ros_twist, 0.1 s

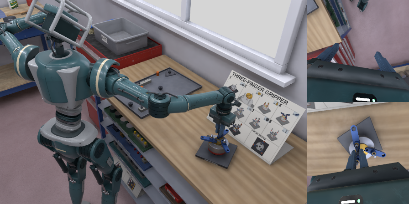R 119 -746 122, 0 0 -100, -44 -90 0, 11. L 331 248 287, 0 0 -100, -42 91 0, 110. Base. Camera -896 -809 1023, 75 29 -60, 36 -93 -1

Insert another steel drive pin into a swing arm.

right_twist: {linear: {x: 0.000, y: 0.000, z: -0.015}, angular: {x: 0.00, y: 0.00, z: 0.00}}
right_gripper: {position: 0.000}
left_twist: {linear: {x: 0.000, y: 0.000, z: 0.000}, angular: {x: 0.00, y: 0.00, z: 0.00}}
left_gripper: {position: 0.110}
cmd_vel: {linear: {x: 0.000, y: 0.000}, angular: {z: 0.00}}
